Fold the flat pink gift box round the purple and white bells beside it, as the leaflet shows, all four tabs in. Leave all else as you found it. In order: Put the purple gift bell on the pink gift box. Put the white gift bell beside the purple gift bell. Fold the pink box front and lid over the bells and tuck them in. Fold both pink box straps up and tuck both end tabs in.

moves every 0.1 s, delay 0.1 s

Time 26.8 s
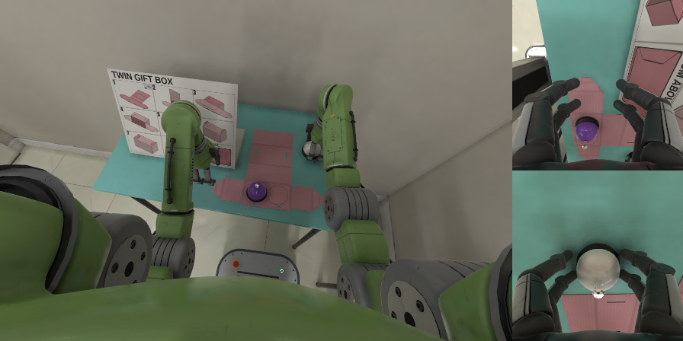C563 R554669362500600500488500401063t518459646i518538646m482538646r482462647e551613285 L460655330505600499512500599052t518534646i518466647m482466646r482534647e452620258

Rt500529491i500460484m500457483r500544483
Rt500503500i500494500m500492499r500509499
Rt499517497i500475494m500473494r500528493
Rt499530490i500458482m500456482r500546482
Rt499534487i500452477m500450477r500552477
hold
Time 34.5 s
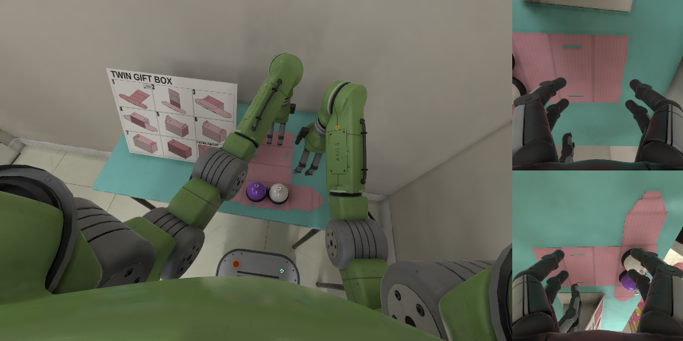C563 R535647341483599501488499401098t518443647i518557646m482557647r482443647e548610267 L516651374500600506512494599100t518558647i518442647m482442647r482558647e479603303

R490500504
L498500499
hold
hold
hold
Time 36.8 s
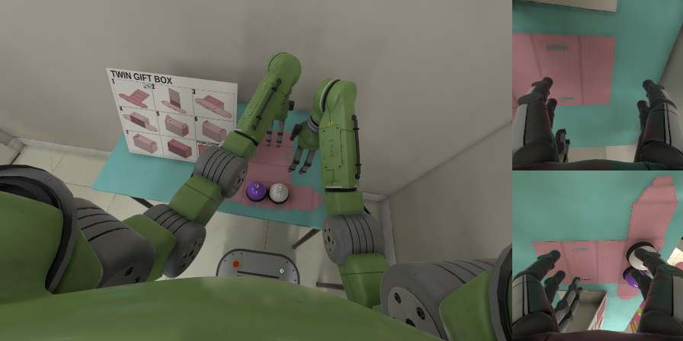C563 R532648343483598502488500401115t518435647i518565646m482565647r482435647e547611269 L516652375501600509512491599126t518574647i518426647m482426647r482574647e479604303

Rt500491500i500509500m500509500r500491500
hold
hold
hold
hold
R497506499t500506500i500494500m500495500r500505500 L500504502498500500500t500495500i500505500m500505500r500495500
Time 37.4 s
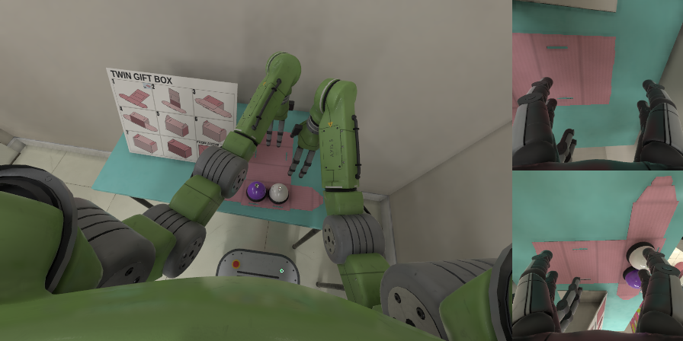C563 R532648343483598502488500401126t518425647i518574646m482574647r482426647e547611269 L516652375501600509512491599126t518574647i518426647m482426647r482574647e479604303

R494514499500500501500t500508500i500492500m500492500r500508500 L500508504496500501500t500492500i500508500m500508500r500492500
R492518499t500511500i500488500m500489500r500511500 L500511506495500501500t500488500i500511500m500511500r500489500
R492517500501500502500t500505501i500495501m500496501r500503501 L500511506495500500500t500490499i500510499m500511499r500490499
R492517499t500514502i500477503m500478503r500521503 L500511505495500500500t500492499i500510499m500511499r500490499
R492517498t500499499i500497499m500497499r500502499 L500510505496500500500t500494500i500510500m500511500r500490500
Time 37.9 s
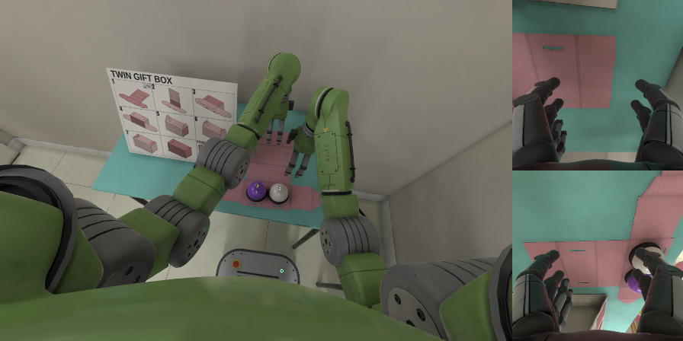C563 R529655343481598502488500401110t518437648i518562647m482563648r482436648e547617267 L516656378500600501512499599104t518560646i518440647m482440647r482560647e481600309

R492517498500500501500t500502498i500495498m500495498r500505498 L500510505496500501500t500495500i500512500m500512500r500488500
R492517499t500504498i500496498m500496498r500503497 L500509505496499501500t500494500i500512500m500513498r500488500
R495517499t500510499i500497499m500492499r500508499 L500510506495500500500t500493500i500511496m500512494r500489496
R498517499501500501500t500510500i500495500m500496500r500504500 L500510506495500500500t500492500i500512490m500513487r500488490
R500514499t500503500i500497500m500497500r500504500 L501510506496500500500t500491499i500513485m500512487r500487485
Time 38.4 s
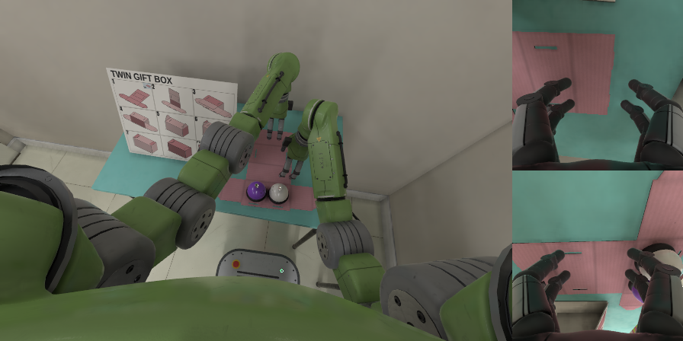C563 R526664343480598502488500401087t518447646i518551647m482550647r482449647e546621266 L516662381499600492512508599077t518550646i518458645m482460642r482542645e483594317

R500510499t500501500r500503500 L501510504497500500500t500491495i500511488m500505493r500489488
R500506499500500500500t500501500 L500511500498500500500t500491491i500503493m500503495r500497493
R499504499t500503500i500493500m500494500r500506500 L499513497t500491488i500502498m500502498r500498498
R499506498t500510500i500483500m500484499r500516499 L498513496t500488492i500504499m500502500r500496499
R499507498t500516499i500475498m500476497r500524497 L498512497t500487499i500515495m500512496r500485495
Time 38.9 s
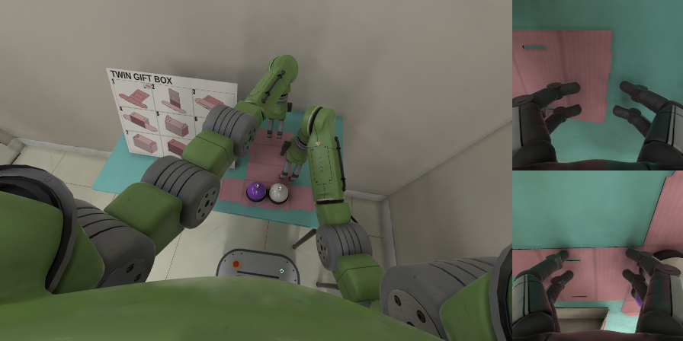C563 R526668343479598502488500401081t518451647i518548646m482545647r482455647e547622267 L517669382499599487512513598049t518535635i518470631m482470631r482530631e484592322

Rt500501500i500499501m500505500r500495500 L499507498t500502501i500501500m500501500r500499500
Rt500496500i500503501 Lt500503496i500496501r500504501
R500507499t500492501i500509502m500516501 Lt500502495
Rt500492501i500510502 Lt500498498i500501500m500501499r500499500
Ri500510502 Lt500493499i500513495m500513494r500487495
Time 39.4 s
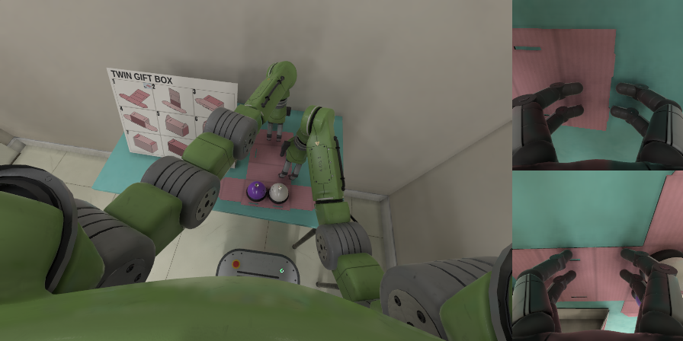C563 R526668344480598502488500401072t518455647i518542646m482546647r482454647e547622267 L517671382499599488512512599043t518530631i518472630m482472631r482528630e485593321

Rt501495500i500511502 Lt500500499i500499500m500499500r500501500
Ri500512501 L498503497t500501499
Ri500513501 L496507495
Ri500513501 L496506494i500496501
Rt500500499i500514501 L498502494t500500501
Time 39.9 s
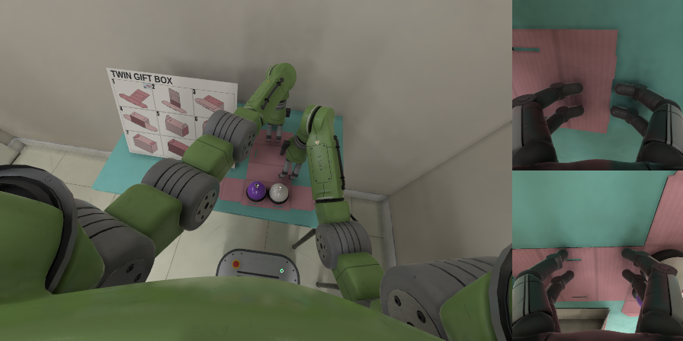C563 R526668344480598502488500401077t519450647i518543646m482547647r482453647e546622267 L516673381499599488512512599041t518529630i518472630m482472630r482528630e484596320

Ri500515501 L498501492t500500501
Rt499502500i500516501 L498501492r500501501
Ri500517501 L499500493498500500500
Rt500502500 L499499494
R500508496i500515500 L499496496498500500500
